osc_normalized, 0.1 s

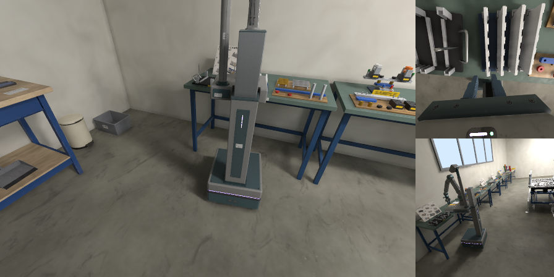R 375 8 199, 0 0 -100, -1 -100 0, 30. Base. Camera -1250 -1 569, 81 17 -57, 21 -98 0

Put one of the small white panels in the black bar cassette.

[0.000, 0.000, 0.000, 0.000, 0.000, 0.000, 0.46, 0.108, 0.000, -0.015]
